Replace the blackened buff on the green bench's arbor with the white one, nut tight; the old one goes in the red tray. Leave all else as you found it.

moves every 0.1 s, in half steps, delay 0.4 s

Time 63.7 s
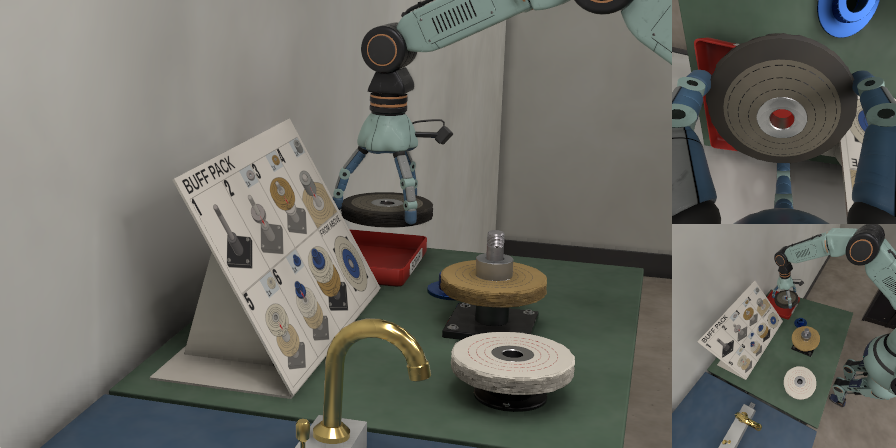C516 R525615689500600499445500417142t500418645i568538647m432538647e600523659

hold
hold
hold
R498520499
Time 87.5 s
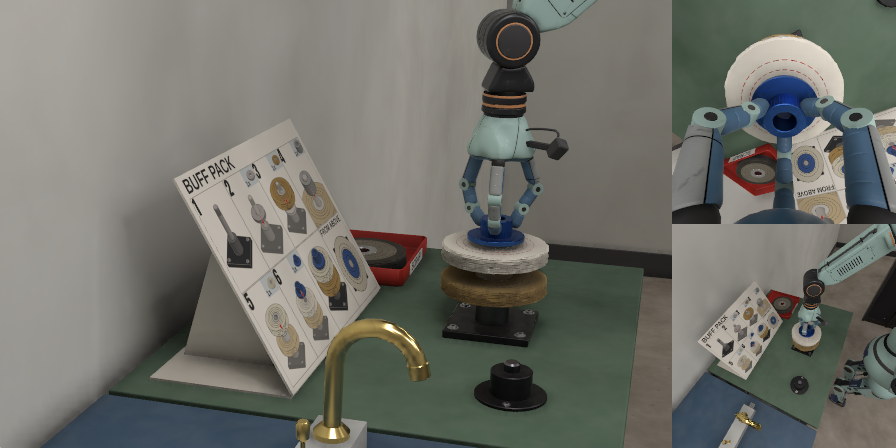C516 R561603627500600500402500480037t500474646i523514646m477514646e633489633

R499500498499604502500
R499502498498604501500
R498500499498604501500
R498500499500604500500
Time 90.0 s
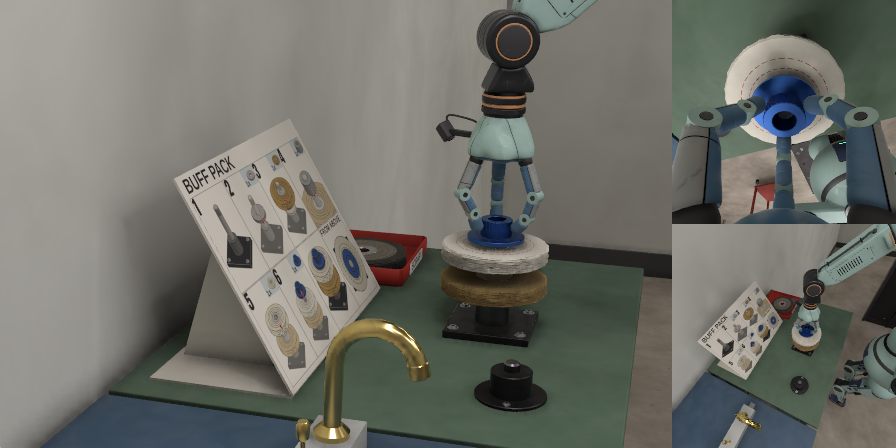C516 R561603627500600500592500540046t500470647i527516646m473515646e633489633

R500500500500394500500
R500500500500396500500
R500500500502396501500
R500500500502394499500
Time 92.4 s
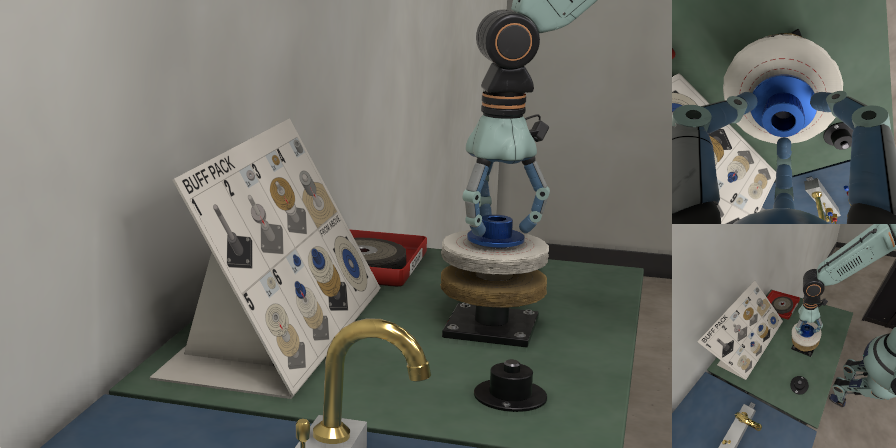C516 R561603627500600500537500407062t500461646i534520647m466520647e633490633

R500500500500440500500
R500500500500480500500
hold
R500500500500500500500
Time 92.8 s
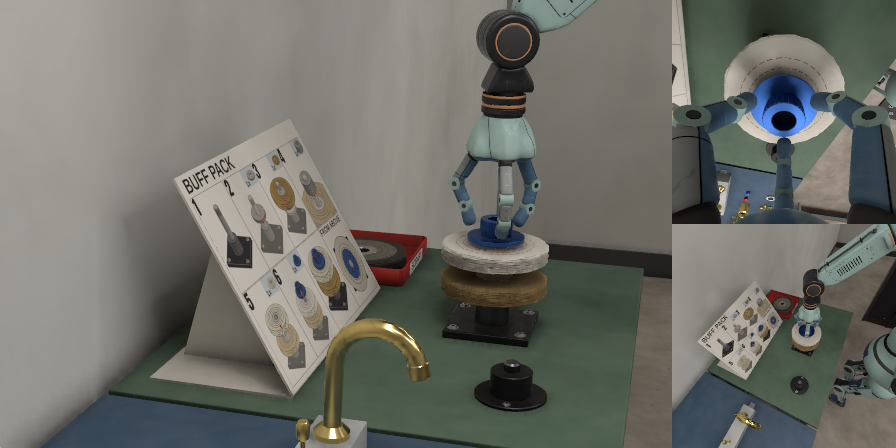C516 R561603627500600500592500462062t500461646i534520647m466520647e633490633

hold
hold
R500500500500502500500t500505500i495497500m505497500
R500500500500506500500t500511500i490494500m510494500
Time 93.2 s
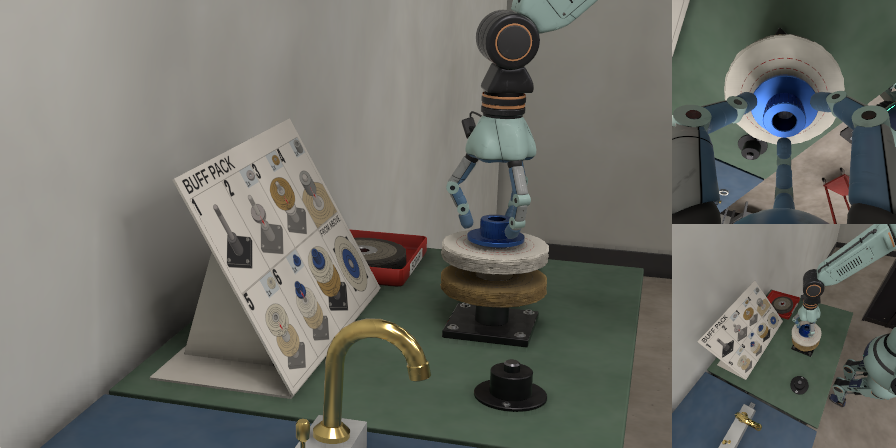C516 R561603627500600500599500487062t500461646i534520647m466520647e633490633

R500500500500512500500t500511500i490494500m510494500
R500500500500518500500t500511500i490494500m510494500
R500500500500532500500t500503500i496497499m505497499
R500500500500550500500t500509497i486492494m512493495
R500500500500576500500t500517492i476487487m522487488
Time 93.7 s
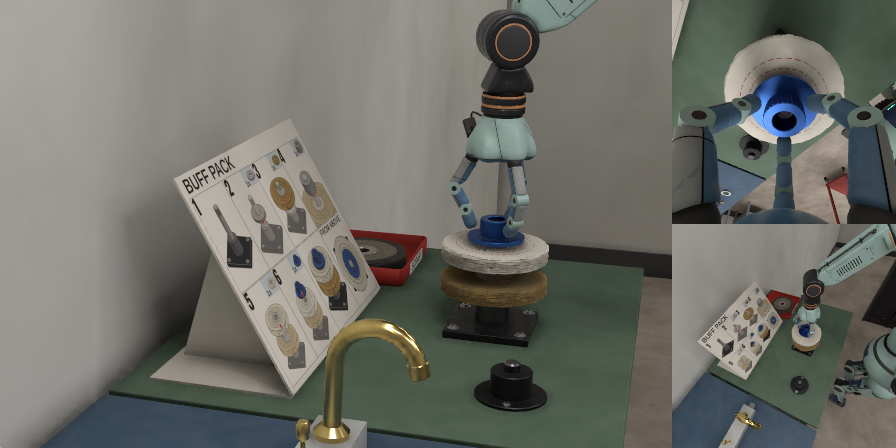C516 R561603627500600500599500484049t500468646i528516647m472516647e633490633

R500500500500594500500t500514494i480490490m518489491
R500500500499604502500t500515494i479489490m519489490
R500498500498604501500t500517493i476487488m522487488
R500498500498604499500t500519491i474486485m525485485
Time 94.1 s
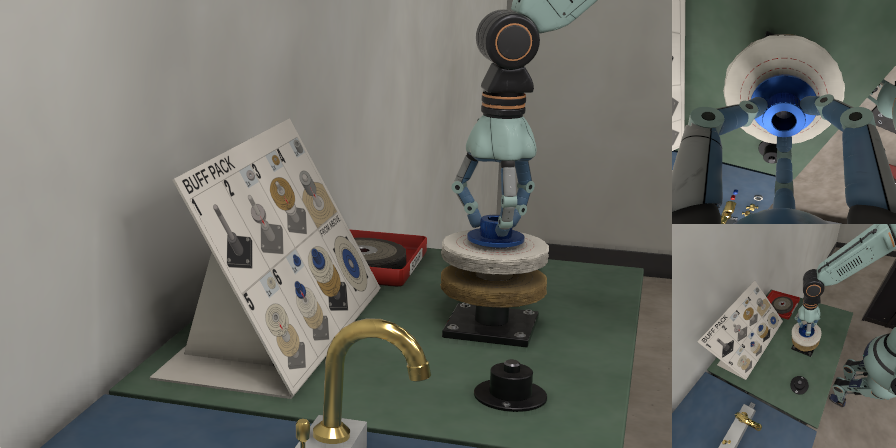C516 R561603627500600500589500455039t500472646i524513647m477514646e633490633

R500498500500604500500t500521490i473485484m526485484
R500498500500604500500
R500498500498604501500i473485484
R500498500498606501500
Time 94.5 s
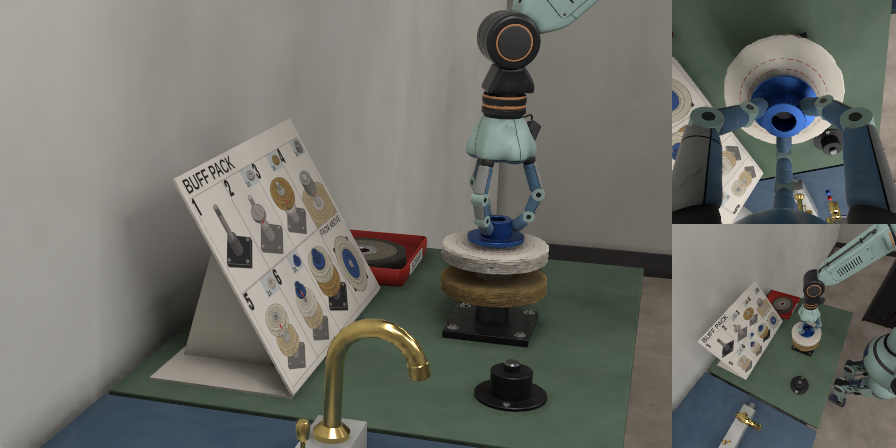C516 R561604627500600500532500405037t500473646i523513646m477513646e633490633

R501498498500604500500
R501498498500606500500
R500498500498606501500
R500498500498604501500
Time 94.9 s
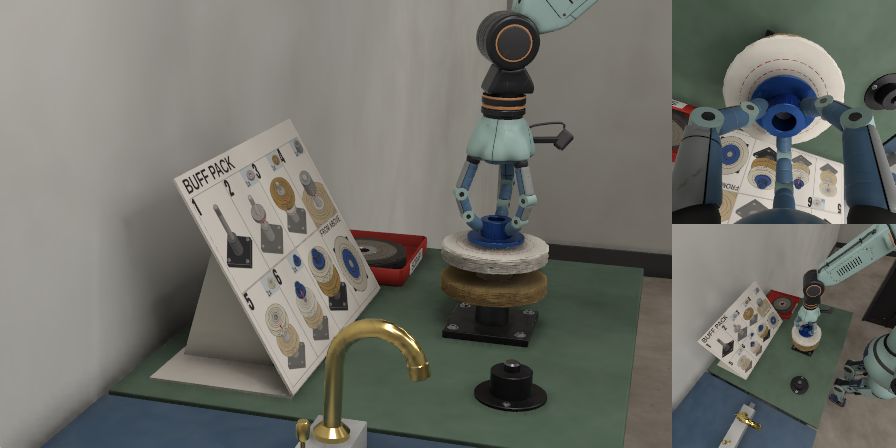C516 R561604627500600500455500411037t500474645i523513646m477513646e633490633

R501498498500604500500
R501498498500606500500
R500498500499606502500
R500498500499606502500
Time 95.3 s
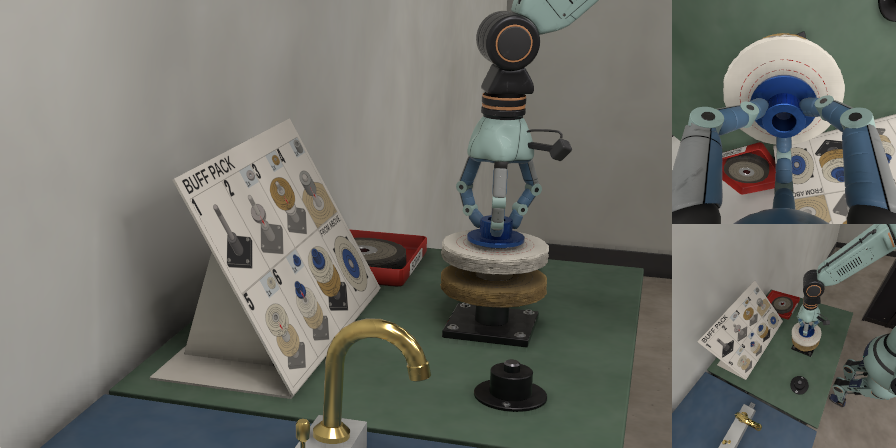C516 R561604627500600500405500469037t500474645i523513646m477513646e633490633

R500498500498604501500
R500498500498604501500
R500498500500606500500
R500498500500604500500
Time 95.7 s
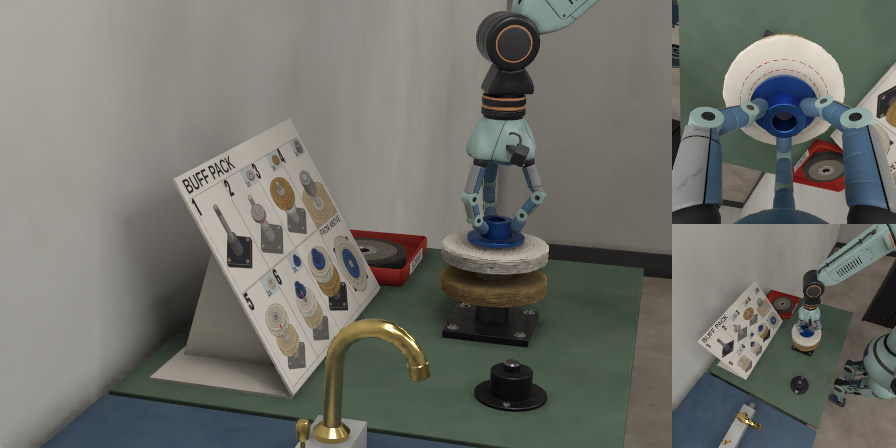C516 R561604627500600500412500547037t500474645i523513646m477513646e633490632

R500498500499604502500
R500498500499606502500
R500498500500606500500
R500498500500604500500
